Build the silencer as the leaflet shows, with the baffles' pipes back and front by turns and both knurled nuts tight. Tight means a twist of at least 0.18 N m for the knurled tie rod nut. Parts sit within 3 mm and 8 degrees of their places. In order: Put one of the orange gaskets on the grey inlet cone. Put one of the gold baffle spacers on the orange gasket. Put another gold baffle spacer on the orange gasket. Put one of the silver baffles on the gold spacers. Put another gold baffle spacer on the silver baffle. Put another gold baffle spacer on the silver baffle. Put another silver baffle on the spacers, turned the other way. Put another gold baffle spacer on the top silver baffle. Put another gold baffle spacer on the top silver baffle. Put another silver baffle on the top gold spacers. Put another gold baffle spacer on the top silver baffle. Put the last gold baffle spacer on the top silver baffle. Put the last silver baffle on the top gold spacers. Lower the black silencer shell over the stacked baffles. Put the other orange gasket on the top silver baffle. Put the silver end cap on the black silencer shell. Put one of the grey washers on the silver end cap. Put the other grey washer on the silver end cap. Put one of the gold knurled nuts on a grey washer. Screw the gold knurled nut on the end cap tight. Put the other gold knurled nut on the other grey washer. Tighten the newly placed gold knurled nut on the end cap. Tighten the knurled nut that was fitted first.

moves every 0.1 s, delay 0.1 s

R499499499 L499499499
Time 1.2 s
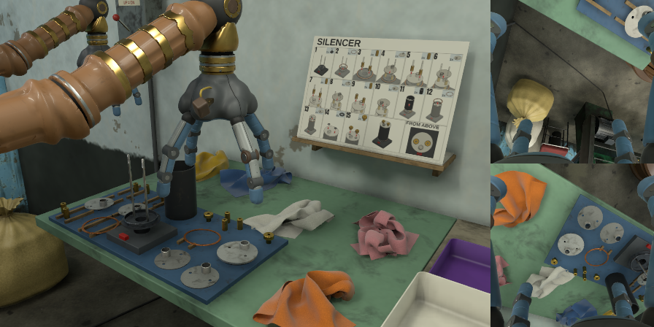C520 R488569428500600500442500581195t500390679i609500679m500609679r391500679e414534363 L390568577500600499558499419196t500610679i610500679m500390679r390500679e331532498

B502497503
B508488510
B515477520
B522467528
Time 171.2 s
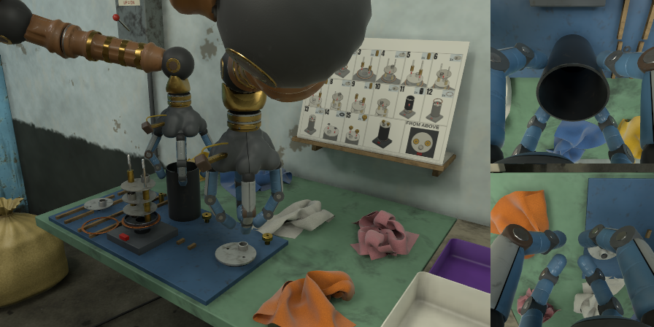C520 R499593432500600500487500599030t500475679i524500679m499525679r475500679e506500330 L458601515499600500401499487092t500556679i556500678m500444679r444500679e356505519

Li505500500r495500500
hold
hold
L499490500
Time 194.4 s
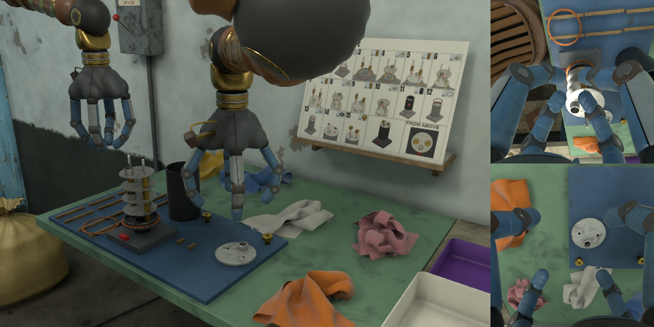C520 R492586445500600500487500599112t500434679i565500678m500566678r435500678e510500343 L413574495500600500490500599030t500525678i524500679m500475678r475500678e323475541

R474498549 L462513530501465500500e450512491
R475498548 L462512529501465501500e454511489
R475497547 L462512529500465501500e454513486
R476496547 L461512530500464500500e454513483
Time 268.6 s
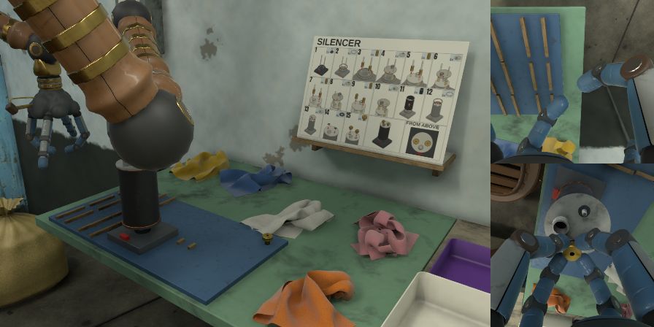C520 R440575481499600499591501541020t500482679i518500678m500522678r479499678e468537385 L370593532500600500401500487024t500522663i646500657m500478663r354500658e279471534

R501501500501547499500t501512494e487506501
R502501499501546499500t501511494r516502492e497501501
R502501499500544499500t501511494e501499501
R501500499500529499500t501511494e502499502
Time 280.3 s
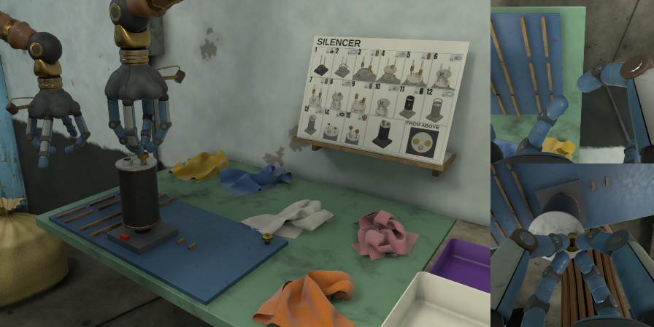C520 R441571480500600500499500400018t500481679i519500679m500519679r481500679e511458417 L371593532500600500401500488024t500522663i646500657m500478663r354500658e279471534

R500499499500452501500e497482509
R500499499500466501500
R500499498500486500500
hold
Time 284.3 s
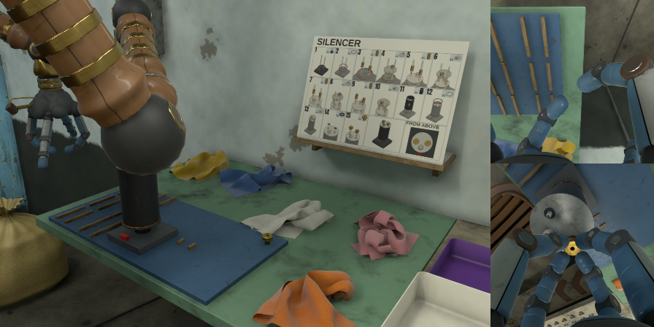C520 R441573480499600499585500448019t500481679i519500679m501519679r481500679e466538385 L370593532500600500401500488024t500522663i646500657m500478663r354500658e279471534

R501495498500455500500i500501500m500501500r499501500e535477506
R501497497500446500500i501500500e538472507
R500498498500444501500
R500499499500443501500e535469510
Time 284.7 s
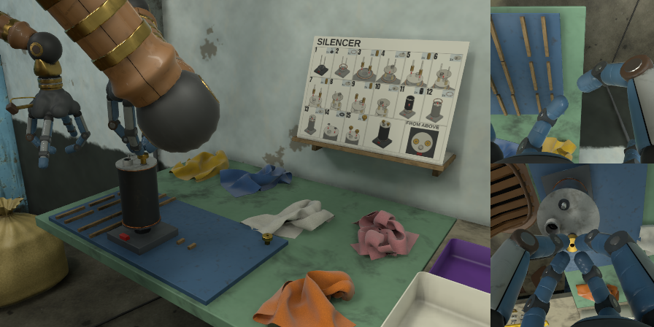C520 R441571480501600500600499501017t500482679i518501678m500518678r482500679e479530387 L371593532500600500401500488024t500522663i646500657m500478663r354500658e279471534

R500499499499443501500
R501499499499444501500e531466511
R501499498500445501500
R500499498500446501500e525467511
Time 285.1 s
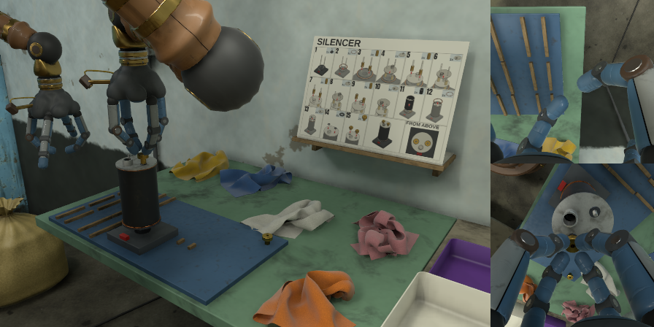C520 R440571480501600499565500576017t500482679i518500678m500519679r481500679e493516392 L371593532500600500401500487024t500522663i646500657m500478663r354500658e279471534

R499499498500447501500
R500498499500447501500
R500498499500447501500e517467513
R501499498500448500500
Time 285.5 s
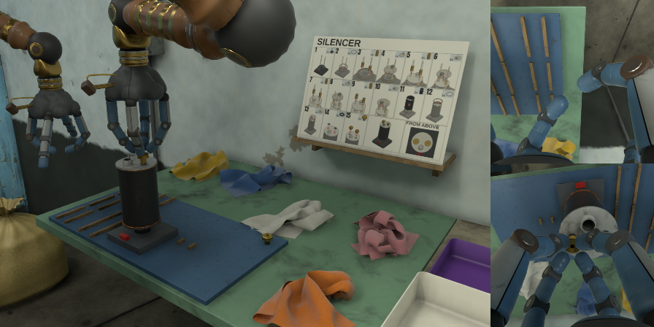C520 R440571480501600500488500599017t500482679i518500678m500519679r481500679e503502396 L371593532500600500401500488024t500522663i646500657m500478663r354500658e279471534

R501499498500449500500
R500499498500449501500e511471512
R501499499499450501500
R501499499500450500500
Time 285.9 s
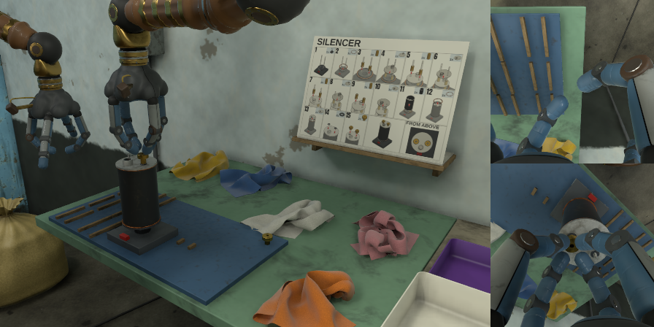C520 R441571480501600501421500562017t500482679i518500678m500519679r481500679e508489402 L371593532500600500401500488024t500522663i646500657m500478663r354500658e279471534

R500499498500449500500
R500499498500449500500e505473513
R500499499500450500500
R500499499500450501500
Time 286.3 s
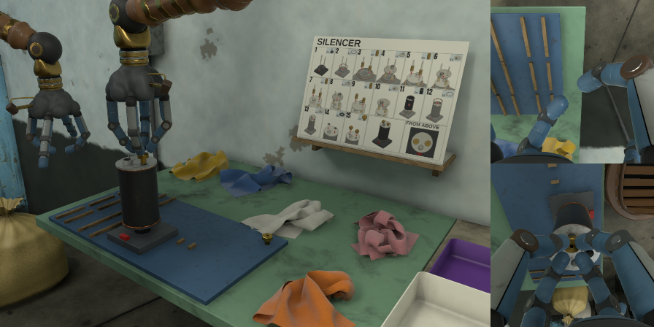C520 R441571480501600501401501489017t500482679i518500678m500519679r481500679e511477407 L371593532500600500401500488024t500522663i646500657m500478663r354500658e279471534

R500499499500450501500e501476512
R501499498500450500500
R501499498500450500500
R500500498500451500500
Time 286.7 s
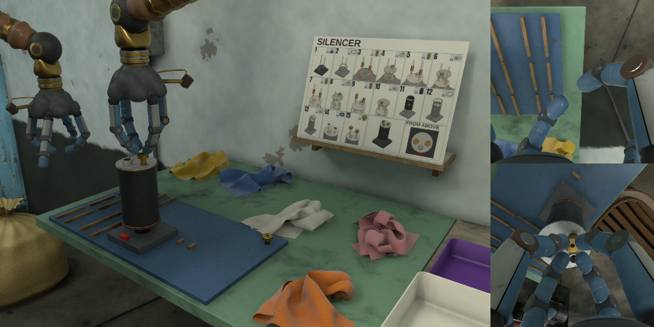C520 R441571480500600501436500424017t500482679i518500678m500519679r481500679e512466412 L371593532500600500401500487024t500522663i646500657m500478663r354500658e279471534

R500499498500452500500e498478512
R500499498500452501500
R501498499500452501500
R501499499500452500500
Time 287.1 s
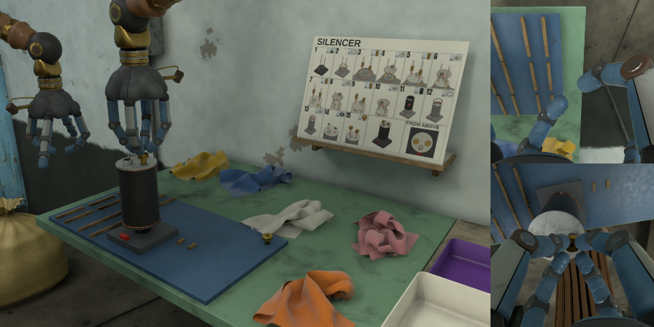C520 R441571480500600500504500400017t500482679i518500678m500519679r481500679e511457417 L371593532500600500401500487024t500522663i646500657m500478663r354500658e279471534

R500499498500455500500e496484510
R500499498500472500500
hold
R500500498500499501500
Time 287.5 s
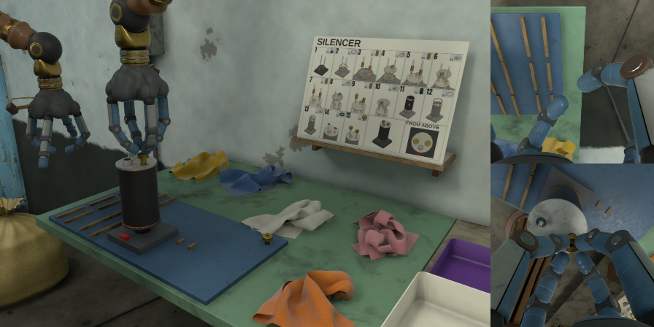C520 R441571480500600500561500420017t500482679i518500678m500519679r481500679e510451420 L371593532500600500401500487024t500522663i646500657m500478663r354500658e279471534

hold
hold
R500506499
R499511499500503499500
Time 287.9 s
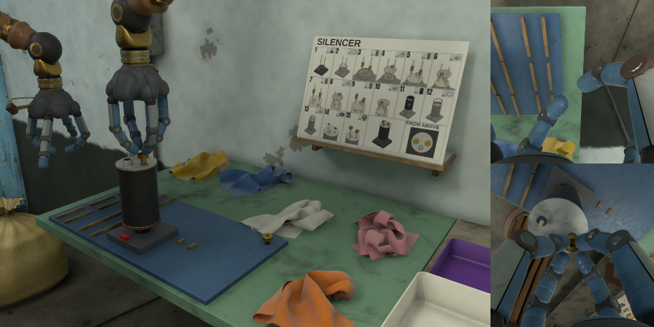C520 R441571480499600499561500421017t500482679i518500678m500519679r481500679e510451420 L371593532500600500401500488024t500522663i646500657m500478663r354500658e279471534

R499509498500520499500
R500504498501539500500t500499500
R500504498501548500500i500499501e503521490
R500504498500549500500t500498501e501521492
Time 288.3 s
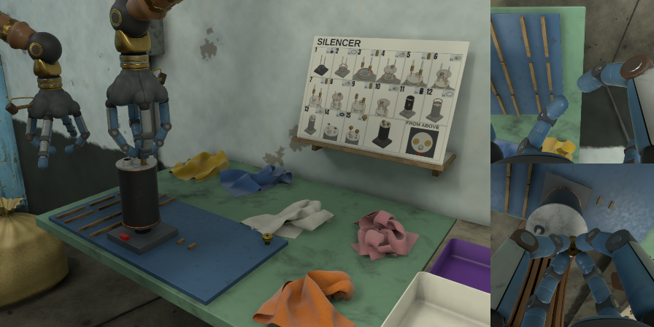C520 R441574481500600500536500407017t500482678i519500678m501519679r482501679e510456418 L370593532500600500401500488024t500522663i646500657m500478663r354500658e279471534

R500504498500550500500m499500501r499499500e500524491
R500504498500551500500m499500501e501524489
R500504498500551500500
R500504498500551500500t500499501r499499501
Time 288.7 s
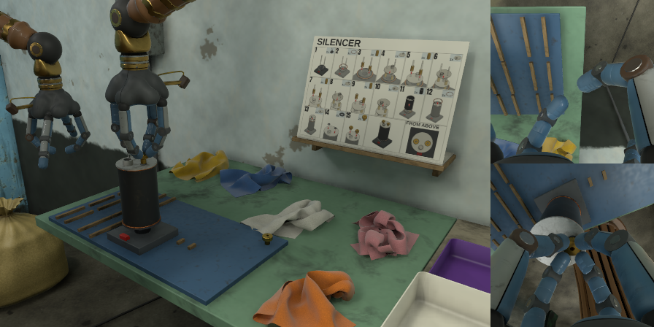C520 R441574480500600500463500407018t500481679i518499679m500519679r481500678e511464414 L371593532500600500401500488024t500522663i646500657m500478663r354500658e279471534

R500504498500551500500i500501501
R500504498500552500500e497527488
R500504498500552500500e496526489
R500504498500551500500i501501500m499501500r500499500e495528488
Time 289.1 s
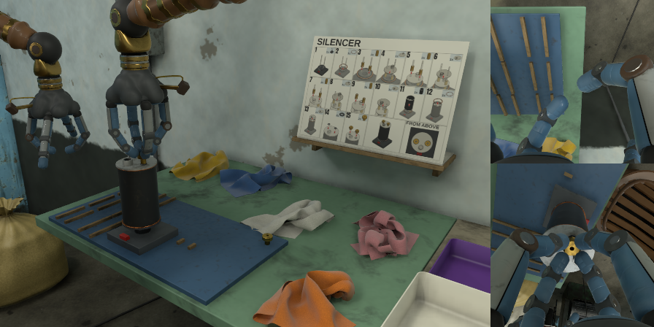C520 R441574480500600501409500459018t500481679i518499679m500518679r480500679e511475409 L371593532500600500401500487024t500522663i646500657m500478663r354500658e279471534

R500504498500551500500r501499500e493530487
R500504498500551500500i501501500e492530487
R500504498500552500500r501500500e490530488
R500504498500552500500
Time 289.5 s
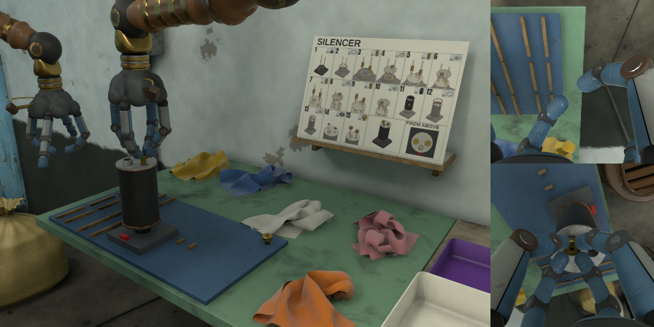C520 R441574480500600500406500534018t500481679i519500679m500519679r480500679e509487403 L371593532500600500401500487024t500522663i646500657m500478663r354500658e279471534

R500504498500553500500
R500504498500554499500m500500501r502500499
R500504498500554499500i501501501e483532489
R500504498500554500500t500501500m500500501e482531489
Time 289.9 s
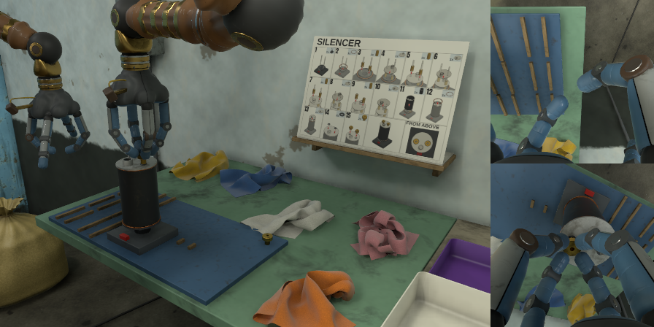C520 R441574480500600500459500591019t500481679i519500679m500519679r480500679e503500397 L371593532500600500401500488024t500522663i646500657m500478663r354500658e279471534

R500504498500555500500
R500504498500556500500
R500504499500556499500e472534490
R499504498500557499500r502499499e470532491
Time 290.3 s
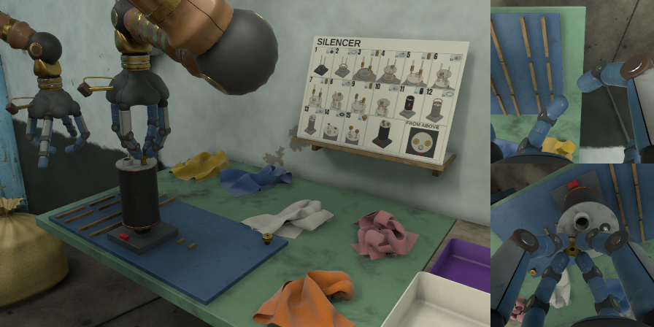C520 R441574480500600500539500592019t500481679i519500679m500519679r481500679e494515391 L371593532500600500401500487024t500522663i646500657m500478663r354500658e279471534

R499504498500557499500e467532491
R500504498500556500500m500499499e465531492
R500504498500556500500t500500499i501500500r503499499e463529493
R500504498500557499500e461527495
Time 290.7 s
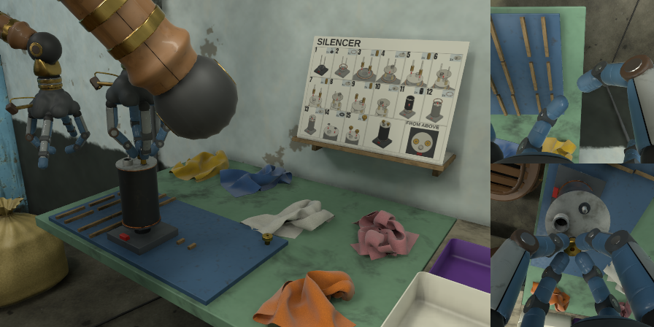C520 R441574480499600499595501532019t500481679i519500679m500520680r481500679e481528387 L371593532500600500401500488024t500522663i646500657m500478663r354500658e279471534

R500504498500557499500e460525497
R500502498500550499500e468518499
R500496498500528499500e490504503
R500492498500502499500t500501500e512492505
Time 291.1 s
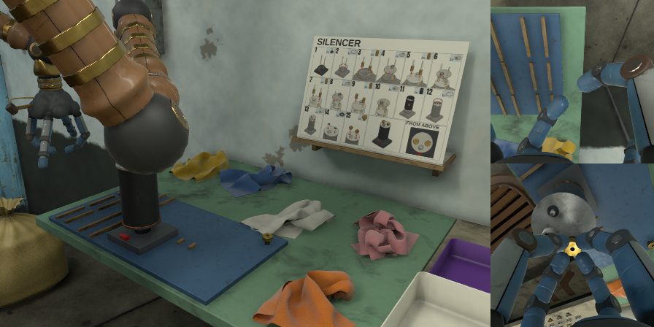C520 R441574480499600500592501461019t500481679i520500679m500519679r481500679e465538385 L371593532500600500401500488024t500522663i646500657m500478663r354500658e279471534

R501493498500473500500i499500500e528483506
R501496498500453500500r499500500e536476507
R501498498500445500500e539472508
R500498498500444500500
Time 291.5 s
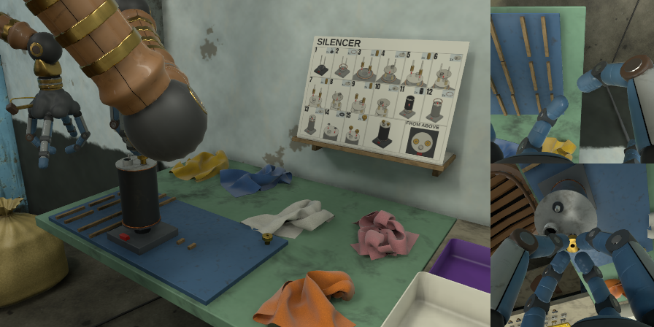C520 R441572480500600499598500483018t500482679i520500679m500519679r483499678e475533387 L371593532500600500401500488024t500522663i646500657m500478663r354500658e280471534

R500498499500444501500e535469509
R500499499500444501500r499501500
R501500499500444501500e530466511
R500499499499445501500
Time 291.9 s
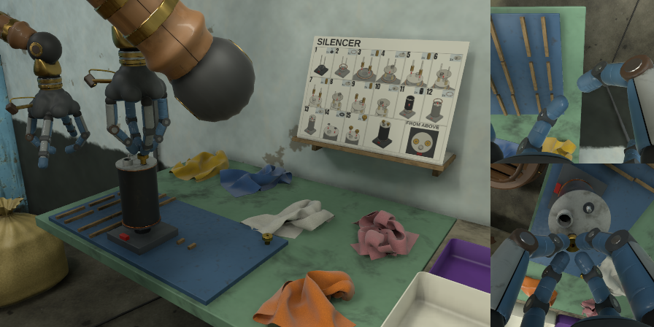C520 R441571480501600500584499554018t500482679i519500679m500519679r482499678e490520390 L371593532500600500401500487024t500522663i646500657m500478663r354500658e279471534

R501499499499446501500
R500499498500447501500e522467512
R500499498500447501500
R500499498500447501500
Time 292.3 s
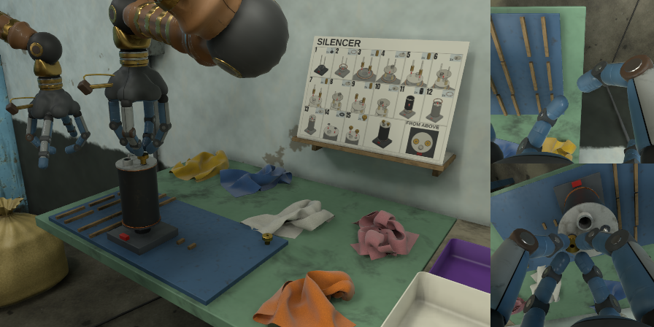C520 R441572480501600500506500600018t500482679i519500679m500519679r481500678e501505395 L371593532500600500401500488024t500522663i646500657m500478663r354500658e279471534

R500499499500447501500e515469513
R500499499500447500500
R500499499500448500500
R500499498500449501500e508472512
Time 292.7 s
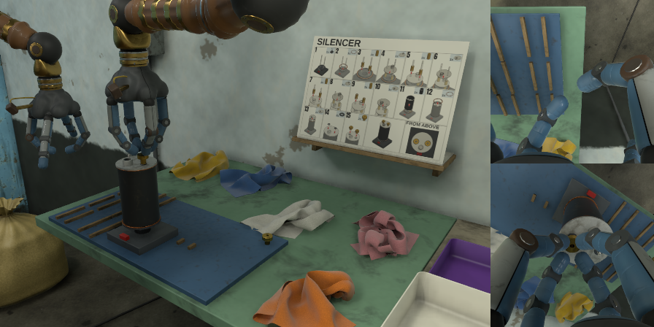C520 R441572480501600500432501573018t500482679i519500679m500519679r481500678e507491401 L371593532500600500401500487024t500522663i646500657m500478663r354500658e279471534

R501499498500450501500
R501499498500450500500
R500499498500450500500e504474514
R500499499500450500500
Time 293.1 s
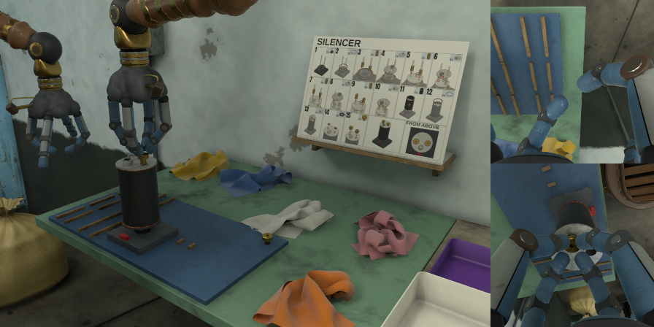C520 R441572480500600501401500515018t500482679i519500679m500519679r481500678e511480406 L371593532500600500401500488024t500522663i646500657m500478663r354500658e279471534

R500499498500449500500
R500499498500449501500
R500499498500450501500e500476512
R500499498500451500500
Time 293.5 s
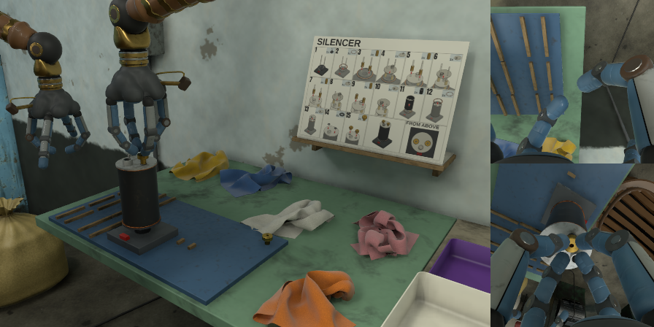C520 R441572480500600501419501441018t500482679i519500679m500519679r481500678e512469411 L371593532500600500401500487024t500522663i646500657m500478663r354500658e279471534

R500499498500451500500
R501499498500452500500
R500498499500452500500e497480512
R500499499500452500500
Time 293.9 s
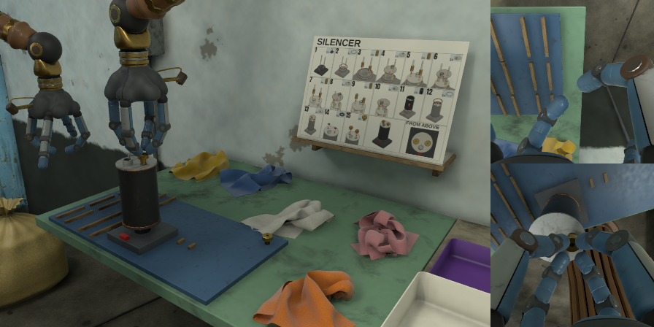C520 R441572480500600500490500401018t500482679i519500679m500519679r481500678e511459416 L371593532500600500401500488024t500522663i646500657m500478663r354500658e279471534

R500499499500452501500
R500499498500458501500
R501499498500476500500e497492506
hold
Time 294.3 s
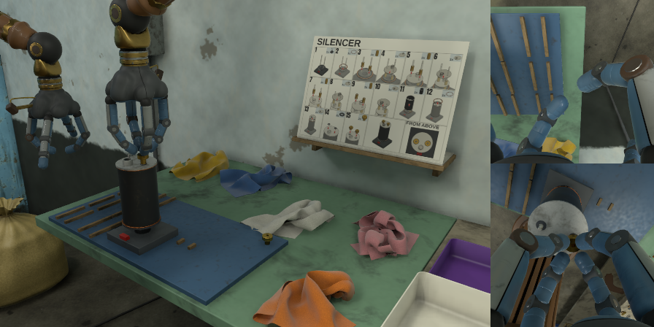C520 R440572480499600500556500417018t500482679i519500679m500519679r481500678e510452420 L371593532500600500401500487024t500522663i646500657m500478663r354500658e279471534

hold
Rt500498500i501500500m500502500r499500500
Rt500493500i506500500m500507500r493500500
hold
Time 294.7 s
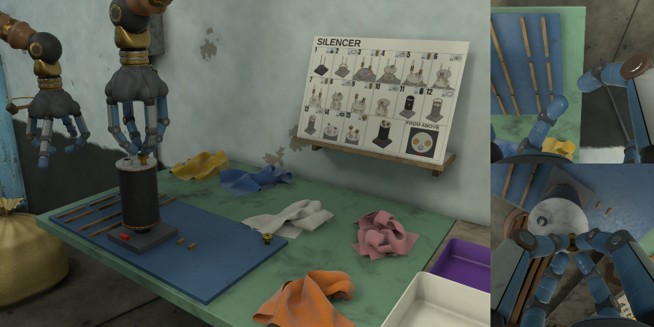C520 R441572480500600499561500421019t500481679i520500679m500519679r481500678e510451420 L371593532500600500401500488024t500522663i646500657m500478663r354500658e279471534

Ri505500500
hold
R500503498
R501508498
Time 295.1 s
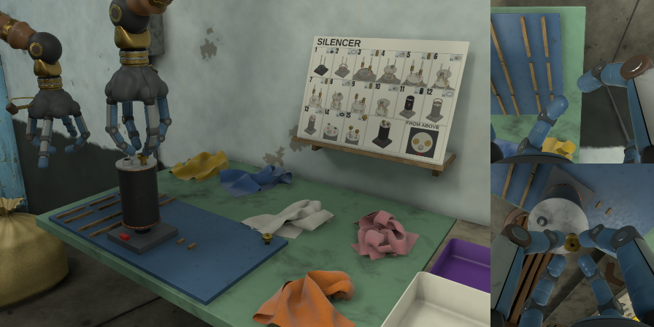C520 R441572480500600499561500421031t500475679i525500679m500525679r474500678e510451420 L371593532500600500401500487024t500522663i646500657m500478663r354500658e279471534

R501510499
R501508499
R500505499
hold
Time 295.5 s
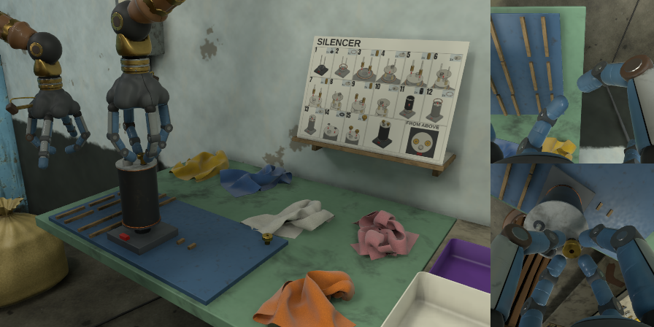C520 R441576480500600499561500421031t500475679i525500679m500526679r474500678e509454421 L371593532500600500401500488024t500522663i646500657m500478663r354500658e279471534

hold
Rt500501500i499500500m500499500
Rt500504500i495500500m500495500r504500500
hold
Rt500504500i494500500m500495500r504500500
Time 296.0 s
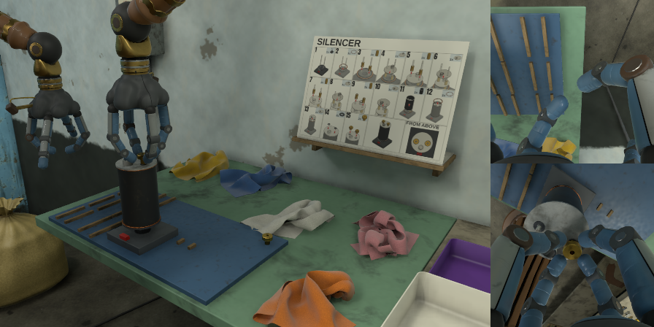C520 R441576480500600499561500421027t500477679i523500679m500523679r476500679e509454421 L371593532500600500401500487024t500522663i646500657m500478663r354500658e279471534

Rt500505500i494500500m500495500r505500500
Rt500499500i499500499m500499500
Rt500502499i496500498m500497498r502500499
Rt500507496i488500494m500489494r509500495
Rt500511495i483500492m500485492r513500493
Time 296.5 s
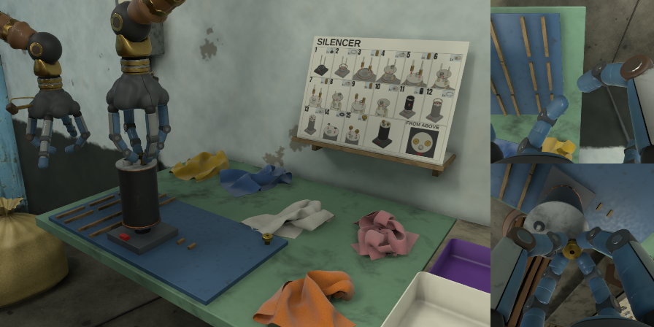C520 R441576480500600499561500421024t500478679i521500680m500521680r479500680e509454421 L371593532500600500401500488024t500522663i646500657m500478663r354500658e279471534

R500499498500514500500i484500492
R500499498501535500500t500509495r512500493e502511494
R500499498501547500500t500509495r513500493
R500499498500549500500t500511494i482500490m500484491r515499492
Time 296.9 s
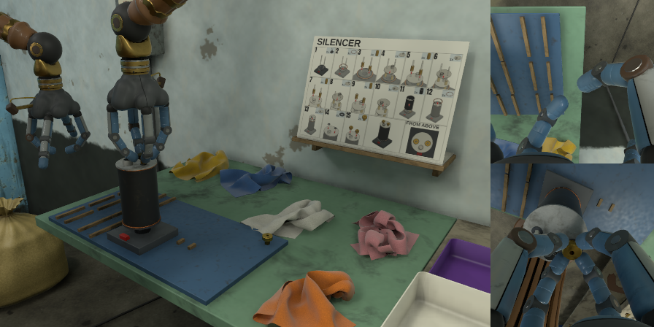C520 R441576480500600500540500408021t500480679i520500679m500520679r480500678e510456419 L371593532500600500401500488024t500522663i646500657m500478663r354500658e279471534

R500498498500549500500t500512494i480500489m500482490r516499491
R500498498500550500500t500511494r516500491e501522489
R500498499500550500500
R500498499500549500500t500512493i481500489
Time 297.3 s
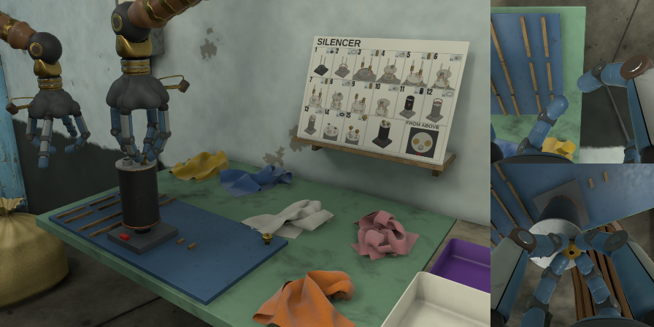C520 R441576480499600500466500406019t500480678i519500679m500519678r480500678e511466414 L371593532500600500401500488024t500522663i646500657m500478663r354500658e279471534

R500499498501549500500e498522490
R500499498501550499500
R500499499500551500500
R500499499500551500500e495525489
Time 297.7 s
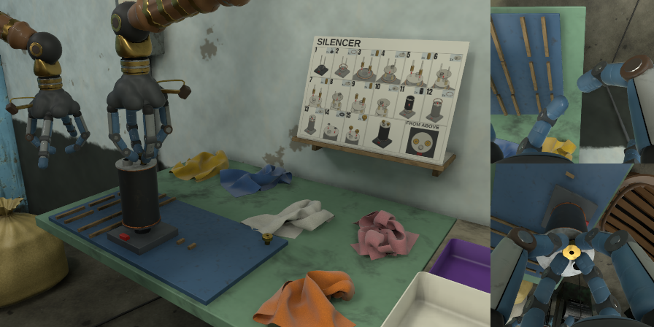C520 R441576480500600501411500455020t500480678i519500679m500519679r480500678e511476408 L371593532500600500401500487024t500522663i646500657m500478663r354500658e279471534

R500499499500551500500
R500499499500552500500i480500488m500481489r518499490
R500498499500552500500e492527489
R500499499500551499500
